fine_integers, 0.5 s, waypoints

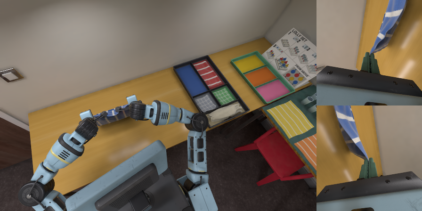R 631 -122 1103, 66 0 -75, 75 -1 66, 1. L 633 110 1105, 66 0 -75, -75 0 -66, 2. Base. Camera 167 -47 1943, 41 -22 -89, -41 -91 4
63148,-12221,110304,18065,17957,6814,148,63326,10997,110468,-18038,18042,-6846,184,0,0,0

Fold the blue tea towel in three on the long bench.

58859,-12154,106678,18740,18664,5929,0,59040,10976,106845,-18676,18773,-5969,0,1,0,0
